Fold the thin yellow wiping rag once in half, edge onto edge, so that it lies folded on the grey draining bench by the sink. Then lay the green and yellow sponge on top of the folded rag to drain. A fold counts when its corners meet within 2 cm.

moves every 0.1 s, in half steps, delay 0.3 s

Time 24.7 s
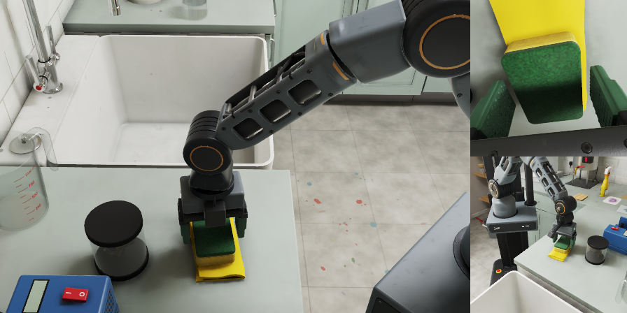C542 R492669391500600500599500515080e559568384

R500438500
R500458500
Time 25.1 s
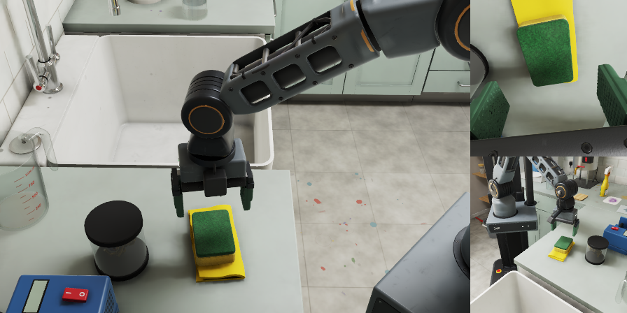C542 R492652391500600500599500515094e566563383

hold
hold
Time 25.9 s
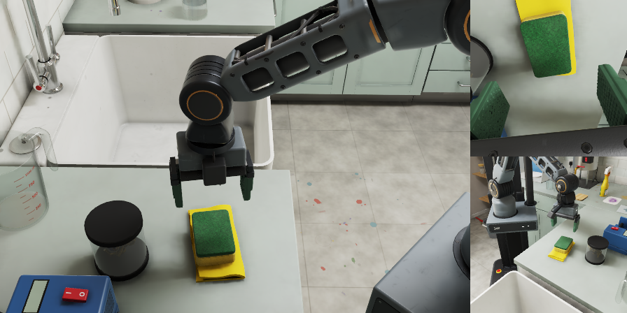C542 R492648391500600500599500515094e568561382

hold
hold
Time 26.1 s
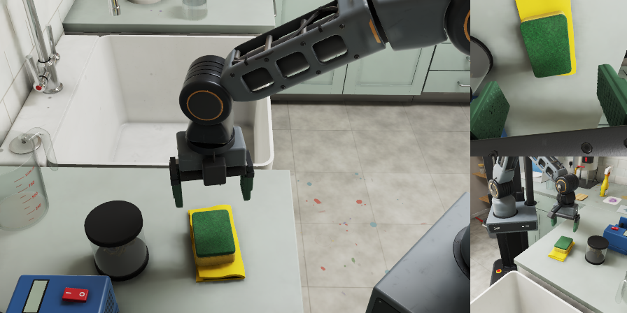C542 R492648391500600500599500515094e568561382

done
